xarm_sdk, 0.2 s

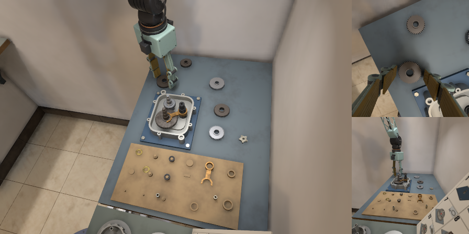R 803 -253 35, -1 0 -100, -51 -86 0, 79. Camera 213 -510 733, 50 20 -84, 23 -97 -10
arm.set_servo_cartesian([802.9, -253.1, 35.2, 179.8, 0.3, -31.0])
arm.set_gripper_position(380)

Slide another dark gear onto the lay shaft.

arm.set_servo_cartesian([802.2, -252.6, 31.2, 179.9, 0.1, -30.9])
